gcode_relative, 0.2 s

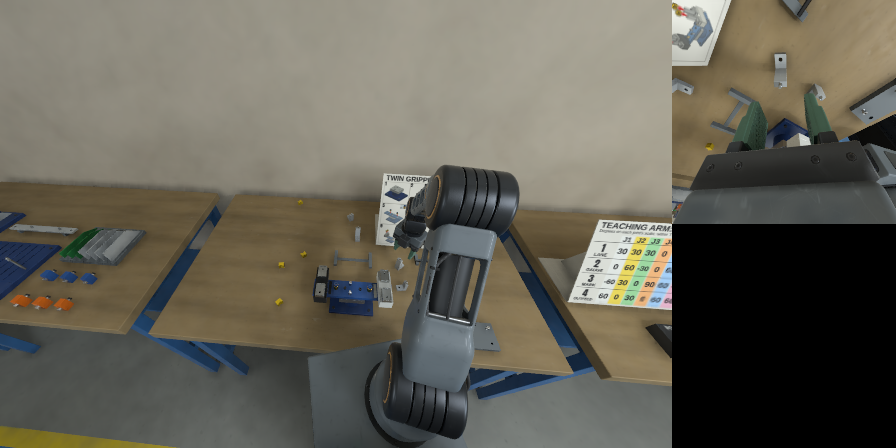R 455 -173 130, 0 1 -100, -82 -57 0, 48. Base. Head -10 46. Camera 19 152 763, 68 -12 -72, -17 -98 0

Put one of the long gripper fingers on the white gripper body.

G91 G1 X12.3 Y-11.5 Z-18.2 A-0.1 B-0.2 C-4.7 S47.6
